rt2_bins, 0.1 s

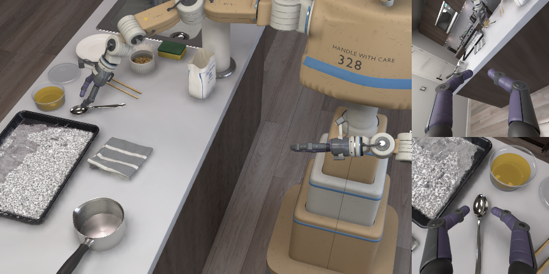R 267 -896 966, 34 -52 -79, -86 -52 -3, 40, tips 0 -29 146, 0 29 146. L 345 -158 1032, 14 -97 -20, -66 7 -75, 28, tips 0 22 146, 0 -22 147. Camera 1513 -11 2239, -66 -24 -71, -32 95 -2

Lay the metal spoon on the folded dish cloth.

0 129 128 127 128 128 128 151 128 128 128 128 128 128 128 128 128 128 128 128 198 128 128 128 128 128 128
